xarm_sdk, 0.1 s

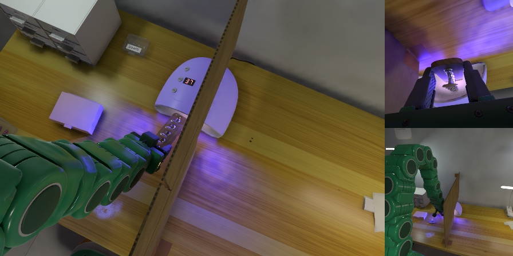R 593 -31 824, 46 -5 -88, 12 99 0, 45. Camera 453 -196 1632, 26 12 -96, 43 -90 0
arm.set_servo_cartesian([593.1, -31.2, 823.6, 179.9, 27.9, 173.2])
arm.set_gripper_position(407)

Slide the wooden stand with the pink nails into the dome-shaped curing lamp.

arm.set_servo_cartesian([610.7, -33.7, 819.1, 180.0, 29.7, 173.2])
arm.set_gripper_position(320)
